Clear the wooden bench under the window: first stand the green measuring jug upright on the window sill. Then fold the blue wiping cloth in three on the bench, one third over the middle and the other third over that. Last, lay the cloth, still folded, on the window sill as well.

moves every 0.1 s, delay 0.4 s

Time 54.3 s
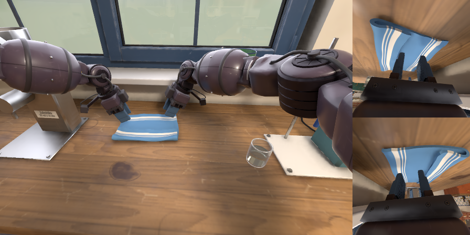C534 R491586386453588496522507403032e561527318 L451587379532594513480493598032e391512307 E504534

R500502493496502500497 L500502498496503500497
R500503484492505500492 L500503495492506499493
R501506476487508499500 L501505492487509498500
R501507471484510498494 L501506490484511498490
R500508473484509499500 L500508491484510498500
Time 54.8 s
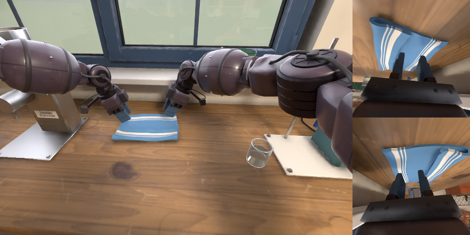C534 R491586386453588496521507402032e561527318 L451587379532594513478494597032e391512307 E504534

R500510479486507499500e504501499 L500510493487508499500
R500515487490504499500 L500515496490504500500
R500517494493501500500 L500518499493501500500
R500513498496500500500 L499513500
R500505500 L500505500499500500500
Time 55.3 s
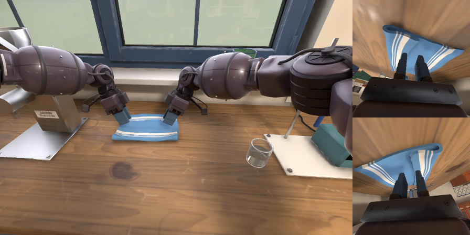C534 R491590374453587482506483402022e567525318 L452590375535592485494518598022e395518310 E504534

hold
hold
hold
hold
hold
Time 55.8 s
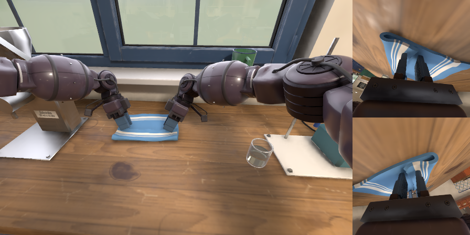C534 R491595371454585475504474403022e565529318 L452595374535591477497526597022e398523313 E504534

L500500501
hold
hold
hold
hold
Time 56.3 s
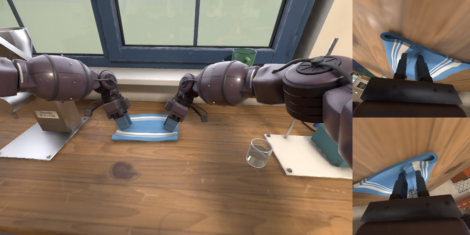C534 R491595371454585475504474403022e565529318 L452595374535591477496526597022e398523313 E504534

R500501500 L500501500
R500501501
R500501501 L500502501
R500502501500500500490 L500502501500500500490
R500501499500500500490 L500502500
R500501498500500500490 L500501498500500500490
